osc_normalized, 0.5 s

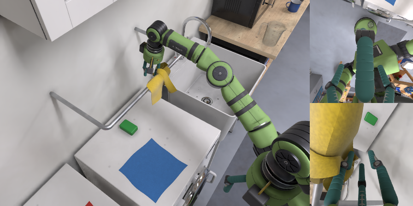R 412 -672 1268, 11 -10 -99, 96 26 8, 38. L 286 -15 1491, 0 0 -100, 0 -100 0, 102. Camera 521 117 2033, -10 -62 -78, -99 16 0

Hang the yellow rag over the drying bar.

[-0.163, 0.186, 0.546, -0.225, -0.223, 0.001, 0.05, 0.001, 0.001, 0.004, 0.000, 0.000, 0.000, -1.00]
